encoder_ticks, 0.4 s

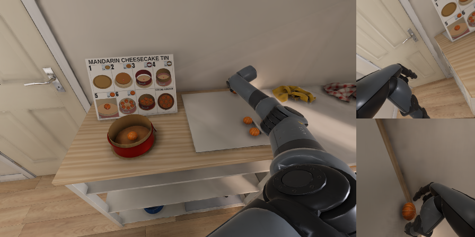R joints 40 62 -29 44 42 -37 -6, 650 -738 42, 3 -53 -85, 99 -12 11, 38, tips 17 9 123, 27 84 125, 6 43 75, -13 40 66. L joints 15 91 -10 119 71 -62 38, 563 381 154, 0 0 -100, -100 0 0, 66, tips 17 11 123, 28 -100 125, 6 -44 75, -13 -40 67. Torso joints 636. Base. Head -28 43. Camera 124 -39 516, 65 -34 -68, -47 -88 0
2500,2753,1723,2547,2527,1626,1983,38,17,9,123,27,84,125,6,43,75,-13,40,66,2214,3078,1932,3399,2853,1341,2480,66,17,11,123,28,-100,125,6,-44,75,-13,-40,67,636,0,0,2048,1729,2536

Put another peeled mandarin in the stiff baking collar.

2502,2748,1721,2538,2525,1632,1982,39,17,9,123,27,84,125,6,44,74,-13,40,66,2214,3078,1932,3399,2853,1340,2480,67,18,10,123,29,-103,124,6,-43,75,-13,-40,67,636,0,0,2048,1730,2537
